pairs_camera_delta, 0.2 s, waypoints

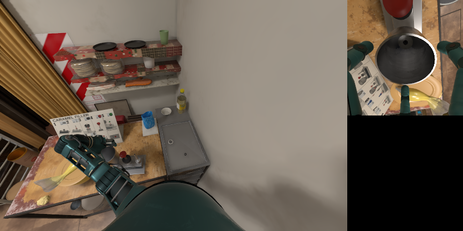R -411 232 699, 0 67 74, -53 63 -57, 120, tips 0 -69 152, 60 34 152, -59 34 153. Base. Head 0 48. Camera 1733, 0 -67 -74

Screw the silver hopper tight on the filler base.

position x=+1 y=-16 z=-16 rotation rx=+0.1 ry=-0.5 rz=-0.4 grip=+2 thumb thumb_x=+0 thumb_y=+0 thumb_z=+0 index index_x=+0 index_y=+0 index_z=+0 middle middle_x=+0 middle_y=+0 middle_z=+0 | base forward=+0 left=+0 turn_left=+0.0
